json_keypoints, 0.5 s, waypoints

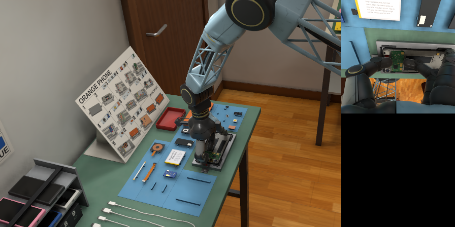R 698 -169 24, -7 -2 -100, -3 -100 2, 25, tips 0 -26 157, 30 118 163, 0 23 160, -30 116 165. Camera 310 883 1034, 36 -73 -59, -93 -36 -12
{"arm": {"points": [706.3, -166.5, 144.0, 698.6, -146.5, 23.8, 697.2, -191.9, 24.9], "thumb": [0.0, -26.2, 157.3], "index": [30.3, 118.3, 162.6], "middle": [0.0, 22.5, 160.4], "ring": [-30.3, 115.7, 164.8]}}

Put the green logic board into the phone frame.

{"arm": {"points": [703.4, -169.7, 146.2, 695.6, -150.6, 25.3, 694.0, -200.9, 28.0], "thumb": [0.0, -29.1, 157.5], "index": [30.3, 118.6, 162.2], "middle": [0.0, 24.9, 160.5], "ring": [-30.3, 116.9, 164.4]}}
